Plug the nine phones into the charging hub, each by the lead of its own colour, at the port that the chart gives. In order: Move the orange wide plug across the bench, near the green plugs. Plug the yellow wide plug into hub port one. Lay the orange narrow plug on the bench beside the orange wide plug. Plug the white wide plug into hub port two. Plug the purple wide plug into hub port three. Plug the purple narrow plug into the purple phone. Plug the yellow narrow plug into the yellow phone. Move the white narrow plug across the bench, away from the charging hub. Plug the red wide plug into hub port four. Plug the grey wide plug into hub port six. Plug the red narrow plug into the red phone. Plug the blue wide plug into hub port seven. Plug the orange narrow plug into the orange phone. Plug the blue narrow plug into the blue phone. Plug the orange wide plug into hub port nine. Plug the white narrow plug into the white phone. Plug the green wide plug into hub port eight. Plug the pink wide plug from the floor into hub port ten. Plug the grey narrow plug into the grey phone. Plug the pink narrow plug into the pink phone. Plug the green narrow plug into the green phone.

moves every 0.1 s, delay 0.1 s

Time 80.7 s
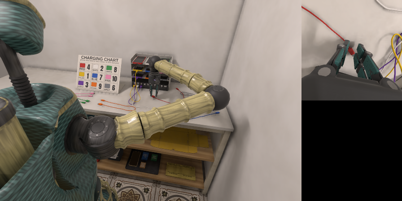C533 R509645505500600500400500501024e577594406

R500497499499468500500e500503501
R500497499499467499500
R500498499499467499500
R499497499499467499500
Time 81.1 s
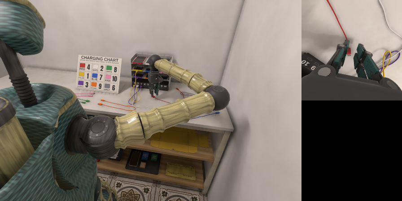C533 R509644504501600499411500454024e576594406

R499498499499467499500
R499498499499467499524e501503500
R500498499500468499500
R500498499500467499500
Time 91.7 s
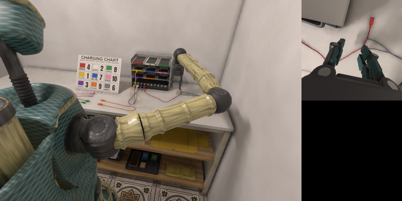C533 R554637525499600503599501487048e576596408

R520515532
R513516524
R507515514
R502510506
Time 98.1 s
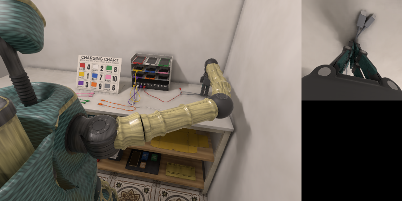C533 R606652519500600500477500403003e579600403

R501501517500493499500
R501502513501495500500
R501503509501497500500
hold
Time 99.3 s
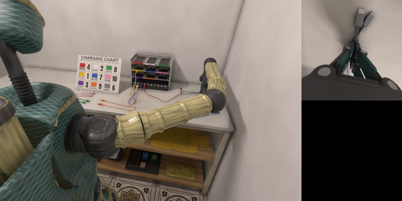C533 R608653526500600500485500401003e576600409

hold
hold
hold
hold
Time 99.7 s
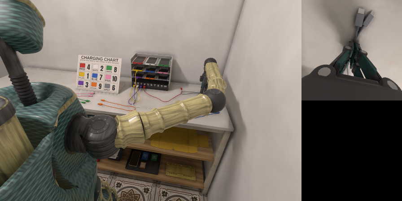C533 R608653526500600500485500401003e576600410

R499499500500500500515
R499499500500500500505
hold
R499498499
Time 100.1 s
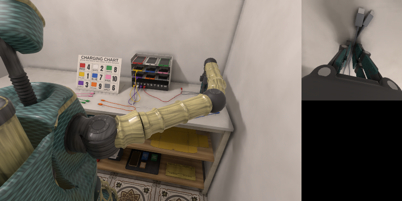C533 R608653526500600500485500401006e576600410

R499497499
R500497500
R500499500500500500495
hold
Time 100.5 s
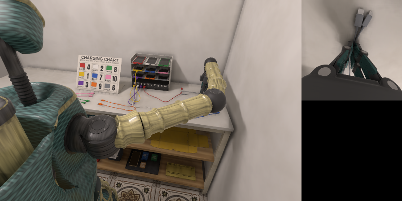C533 R608653526500600500485500401000e576600410

R500498500
R500495503
R499492506
R500493512500497499500
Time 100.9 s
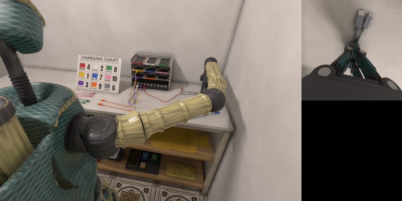C533 R608651527499600500485500401000e575600411

R501496517500494499500
R501500519500494500500
R502502517500494500500
R502503513500495499500
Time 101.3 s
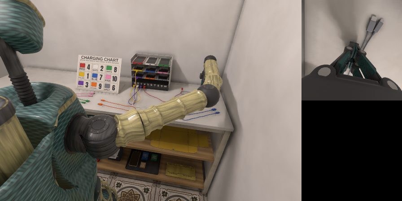C533 R610651534499600500494500400000e570599421

R500503509500497499500
R500502504
hold
hold
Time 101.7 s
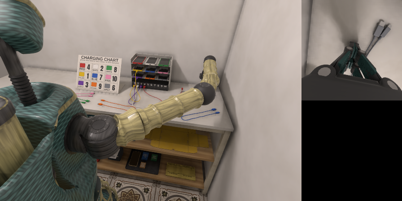C533 R610652537500600500496500400000e568599424

hold
R492494501500499500510
R484489501500501500516
R472488495500508500500
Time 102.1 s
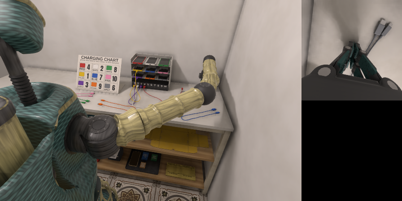C533 R607651537500600500496500400016e568598423

R461491488500514500500e514501477
R456495486500511500500
R457500488
R464504491
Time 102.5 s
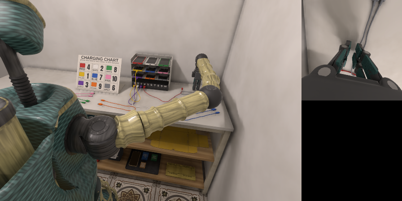C533 R589649533501600500482500402016e574599414

R475507494
R487508498
R495507500
R499505500
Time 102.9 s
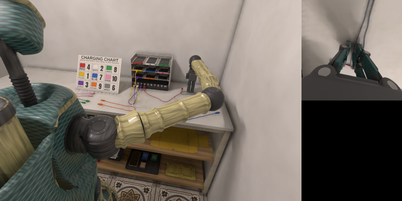C533 R582652532500600500482500402016e575599412

R500504499500500500516
hold
R501500499500500500530
R504500499
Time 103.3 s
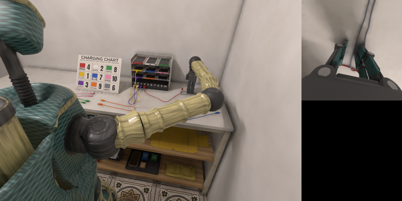C533 R583653532500600500482500402044e575600412

R508500498
R514499497
R519499497
R522499497
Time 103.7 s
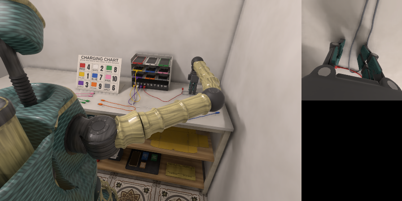C533 R589653530500600500482500402048e575600411

R523499496
R523500496
R523500496
R523500496
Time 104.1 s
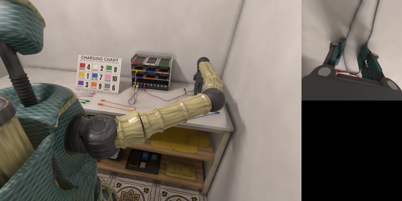C533 R599653529500600500482500402048e575600411

R522500496
R521500496
R519499497
R517499498
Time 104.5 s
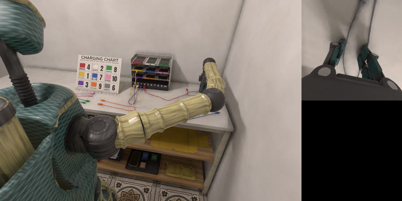C533 R609654527500600500482500402048e575600411

R513499498
R508499498
R504499499
R502499500
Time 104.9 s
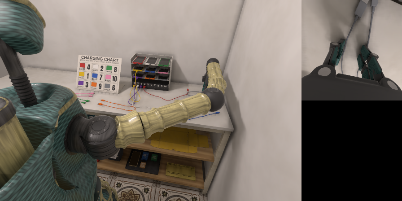C533 R613654526500600500482500402048e575600412

R500499500
hold
hold
hold
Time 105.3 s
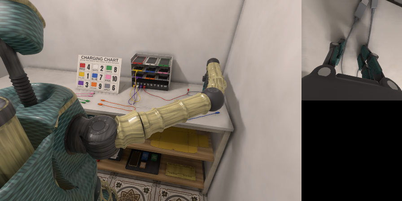C533 R613654526500600500482500402048e575600412

hold
hold
R499496500500500500496e500503501
R500493501500500500478
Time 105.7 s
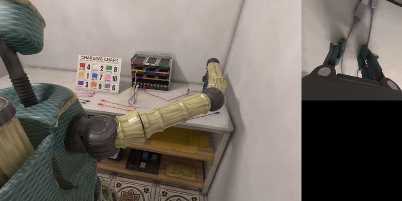C533 R613653526500600500482500402045e575600412

R501494505500501500500
R501497510500502500487
R500500512
R500502509
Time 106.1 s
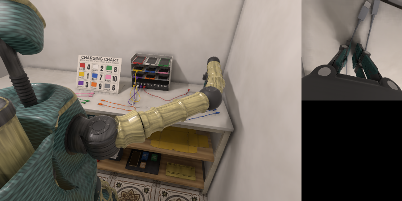C533 R614652529500600500480500402016e572600417

R500504504
R501505501
R500504501
hold
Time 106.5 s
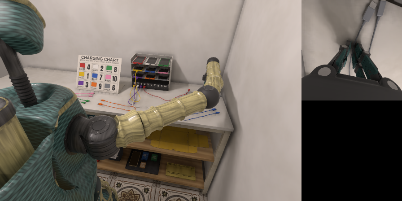C533 R614654531500600500480500402016e571601418

R499502500
R499502500500500500485
hold
hold
hold
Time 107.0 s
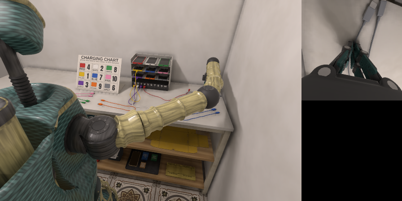C533 R614654531500600500480500402003e571601418

R499500500
R494498502
R489496505
R483495508
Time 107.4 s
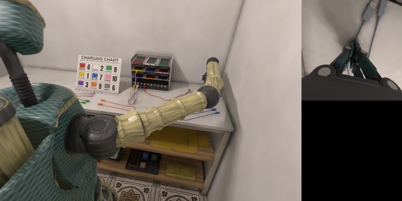C533 R613654531500600500480500402003e571600419

R477496509
R473497510
R472498510
R473499509
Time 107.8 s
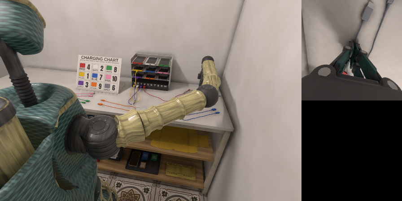C533 R603652536500600500480500402003e570600420

R477501507
R483502505
R489502502500500500514
R495501501500500500511
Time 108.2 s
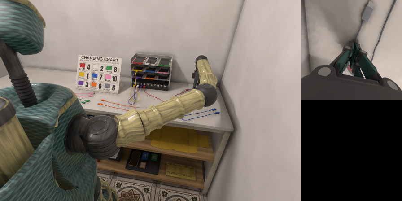C533 R595653539500600500480500402003e570600421

R498500500
hold
R500498499500500500512
R500494499
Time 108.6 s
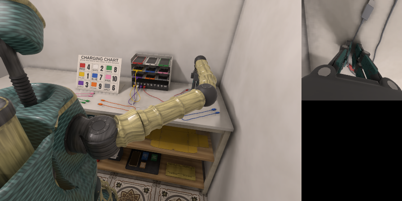C533 R594654539500600500480500402014e570600421

R501488499500500500526
R506483498
R514482497500500500510
R521487495
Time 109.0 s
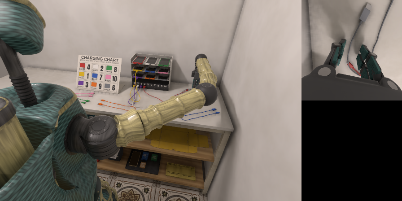C533 R596648538500600500480500402046e569597421

R525493494
R523497494
R517498496
R508498498
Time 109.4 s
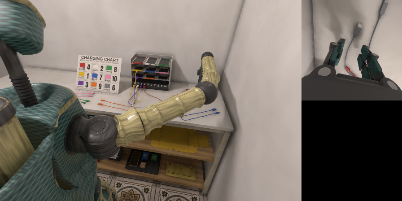C533 R606646536499600500480500402048e569597422

hold
hold
R504502500500507496476
R507506500499513492500
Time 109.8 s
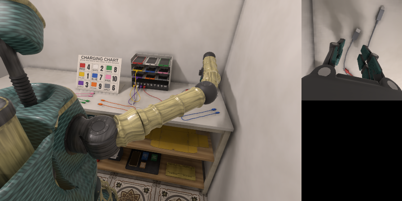C533 R607646536501600500479500402048e569596422

R506509501498511493500
R504511501499507495500e499507504
R502511500499504497500
R500509499
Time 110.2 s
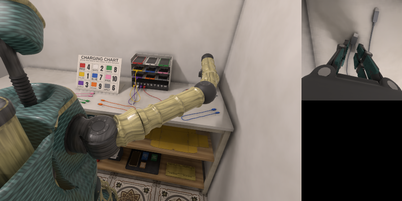C533 R610650536509600497465500406024e569598423

R498506500
R498504500501500500486
R499502500
R499502500500500500500
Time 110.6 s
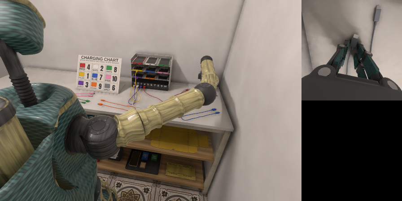C533 R610653536510599497464501407017e569599422

hold
R499499500
R497491500
R494479499500498500492
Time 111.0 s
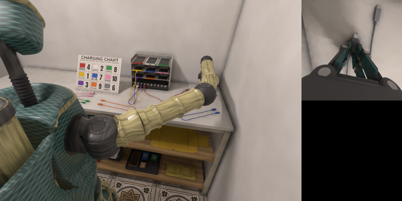C533 R610653536509599496464500407015e569599423

R486467495500494500500
R479463490500490500500
R472465486500487499500
R467470483499485500500
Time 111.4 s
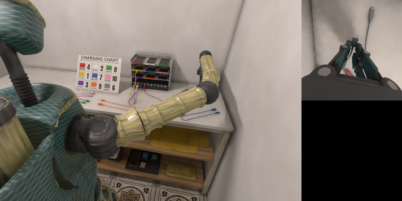C533 R603639533511599498475501403015e572593416

R463476481499482500500
R460481479499481500500
R459487477499479500500
R458492477499478500500
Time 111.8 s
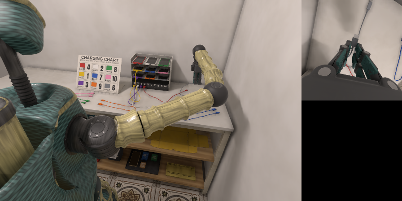C533 R587630525513599501501501400015e577591404

R457495478499478500500e509505479
R456496478499477500500e508507482
R456500480499476501500
R455503482500476501500
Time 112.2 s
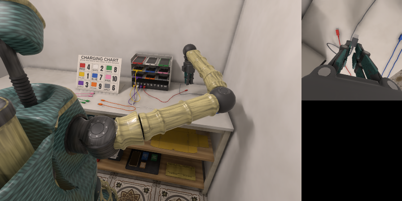C533 R568628516513599505535500406015e580593396

R453506486500476500500
R453507489500476500500
R452510493500476500500
R451511496500476500500
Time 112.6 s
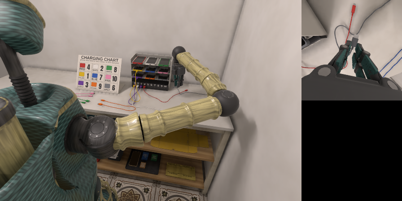C533 R548631511511599510566500425015e581593394

R451512500500477500500
R452512503500478500500e495503515
R453512506500479500500e493505520
R454513510500481500500
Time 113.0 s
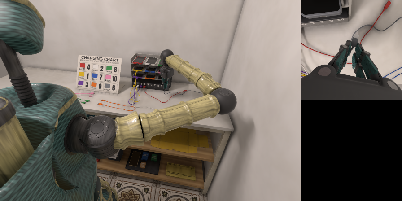C533 R528636512508599514587499451015e579594400

R455514514501483501500
R457515516501484501500
R463517517501487500500
R471518518501490500500
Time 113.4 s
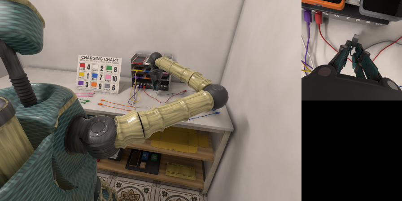C533 R509642519504599516597500475015e574594412

R482517516500494500500
R492515512
R498509506
R500502502501500501500
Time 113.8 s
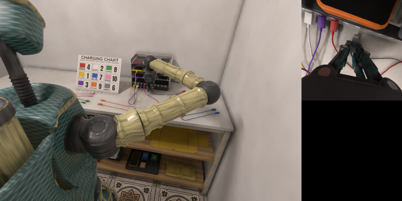C533 R503650526504599516598499482015e571595419

hold
hold
hold
hold
R500500500
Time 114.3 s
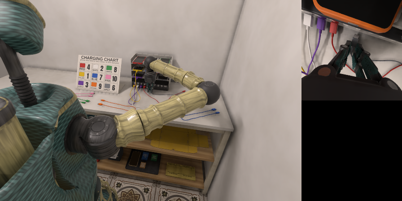C533 R503650526503599517598500482015e571595418

R501500500
hold
R500500499
hold
hold
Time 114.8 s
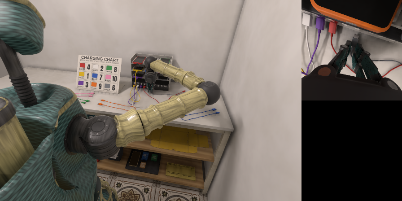C533 R503650526503599517598500482015e571595418

hold
R499499501
R498499504
R497498505
R497498505e498503504
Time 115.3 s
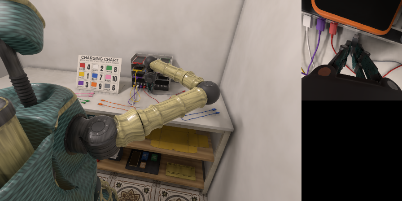C533 R503650527503599517598500482015e570595419

R498499505
R500500505
R501499504
R501500504
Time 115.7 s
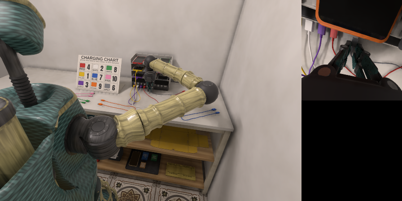C533 R503649529503599516598500482015e570596421

R501500505
R501500506
R501500507
R502500508
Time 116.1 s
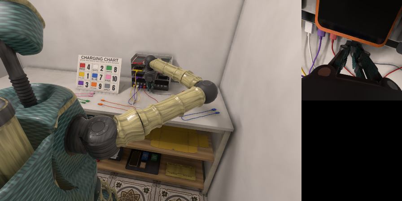C533 R503649530503599516598500482015e569595422

R502500508
R500500500500500500500
R500501500502500499500
hold
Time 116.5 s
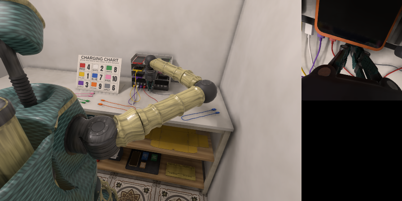C533 R503649531503599516598500482015e569595422

R500500501500500500500
hold
hold
R500500500
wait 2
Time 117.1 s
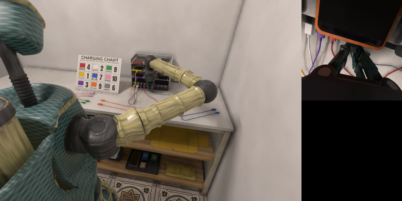C533 R503649531503599516598500482015e569595422

hold
R500500500500500500514
R500500500500500500505
hold
R499497500
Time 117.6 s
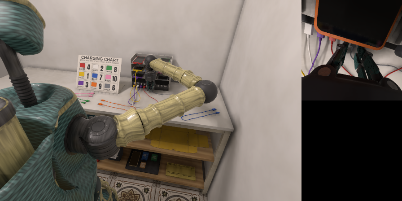C533 R503649531503599516598500482020e569595422

R499492498
R498488496
R498485493501501500500
R502483489
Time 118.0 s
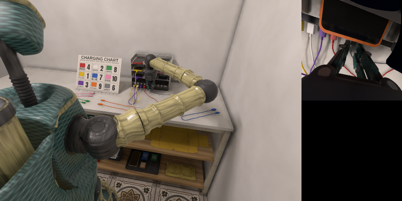C533 R503646530503599517598500482020e569593421

R508483485500501500528
R521484483498504500500
R534484483497508500500
R543483483497512501500e513501475
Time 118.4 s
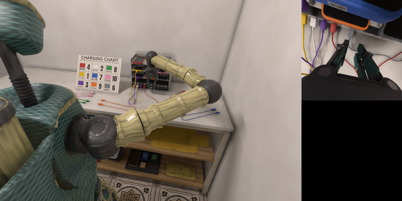C533 R509639523504599516597500477047e573591412

R545482485497514501500
R542484486497514501500
R537486487497513500500
R535494491497512500500
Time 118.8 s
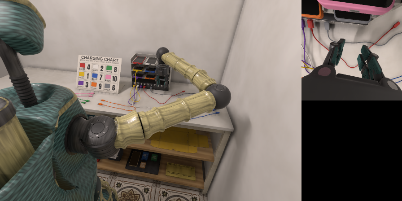C533 R528632516504599511591501458048e578591401

R534502497497512501500
R536509507497513501500
R540513516497515501500
R542515523497516502500e496506512
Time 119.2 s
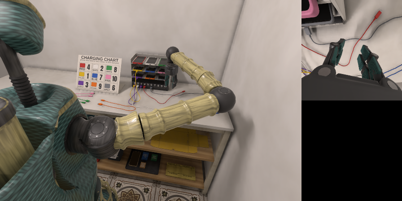C533 R543633516504600506581500442048e579592400

R542514527497515502500e494507516
R537515526498512501500
R529517522499509500500
R519517515500505499500
